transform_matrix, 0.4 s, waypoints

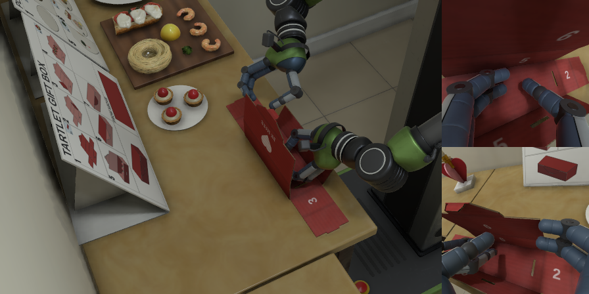R 347 -86 120, 79 39 -47, 33 -92 -21, 50, tips 0 -34 129, 12 35 131, -12 32 131. L 335 11 30, 51 -52 -68, -34 -86 39, 17, tips 0 17 145, 12 -16 147, -12 -18 147. Base. Camera 723 640 1014, -23 -58 -78, -90 44 -7
right matrix: 0.515 0.331 0.791 0.347 -0.014 -0.919 0.394 -0.086 0.857 -0.214 -0.469 0.120; gripper: 0.050; thumb: 0.000 -0.034 0.129; index: 0.012 0.035 0.131; middle: -0.012 0.032 0.131
left matrix: 0.787 -0.340 0.515 0.335 -0.032 -0.856 -0.516 0.011 0.616 0.389 -0.685 0.030; gripper: 0.017; thumb: 0.000 0.017 0.145; index: 0.012 -0.016 0.147; middle: -0.012 -0.018 0.147
base: 0.000 0.000 0.000

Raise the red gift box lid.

right matrix: 0.551 0.321 0.771 0.361 -0.020 -0.918 0.396 -0.091 0.835 -0.234 -0.499 0.120; gripper: 0.034; thumb: 0.000 -0.034 0.130; index: 0.012 0.022 0.128; middle: -0.012 0.031 0.130
left matrix: 0.797 -0.332 0.504 0.332 -0.030 -0.856 -0.516 0.012 0.603 0.396 -0.692 0.020; gripper: 0.031; thumb: 0.000 0.018 0.145; middle: -0.012 -0.044 0.152
